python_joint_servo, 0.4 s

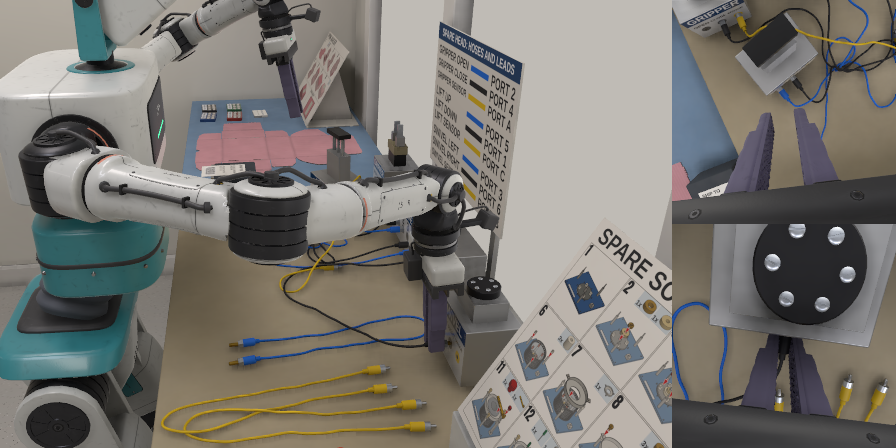R joints 92 40 -102 79 91 -78 40, 559 -252 889, 6 0 -100, 0 -100 0, 12. L joints 108 75 -78 114 101 -104 28, 404 349 1098, 20 -4 -98, -24 -97 0, 23. Torso joints 365. Base. Camera 270 -1066 1497, 14 89 -43, 99 -15 1
right.servo_j([1.611, 0.692, -1.774, 1.385, 1.594, -1.353, 0.690])
right.gripper.move(0.012)
left.servo_j([1.876, 1.302, -1.364, 1.995, 1.765, -1.813, 0.489])
left.gripper.move(0.023)
torso.move(0.365)
base.move(0.000, 0.000, 0.000)

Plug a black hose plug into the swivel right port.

right.servo_j([1.601, 0.671, -1.768, 1.342, 1.579, -1.332, 0.672])
right.gripper.move(0.000)
left.servo_j([1.874, 1.297, -1.366, 1.989, 1.763, -1.812, 0.487])
